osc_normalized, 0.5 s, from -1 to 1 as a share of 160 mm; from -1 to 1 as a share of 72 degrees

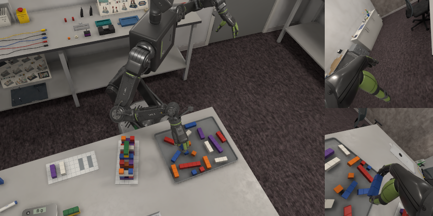R 398 -417 163, 0 0 -100, 79 -62 0, 69, tips 15 4 125, 24 88 125, 6 88 125, -10 42 56, -22 42 51. L 368 344 366, 0 0 -100, -100 0 0, 96, tips 15 12 123, 21 -106 124, 4 -106 125, -13 -107 122, -28 -104 102. Base. Camera 542 -1142 1469, -21 55 -81, 90 42 6

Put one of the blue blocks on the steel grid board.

[-0.728, -0.426, 0.233, -0.003, 0.000, -0.022, -0.13, 0.000, 0.000, 0.000, 0.000, 0.000, 0.000, 0.000, 0.000, 0.000, 0.000, 0.000, 0.000, 0.000, 0.000, 0.000, -0.005, -0.002, 0.002, 0.000, 0.000, 0.000, -1.00, 0.000, 0.000, 0.000, 0.000, 0.000, 0.000, 0.000, 0.000, 0.000, 0.000, 0.000, 0.000, 0.000, 0.000, 0.000, 0.000, 0.000, 0.000]
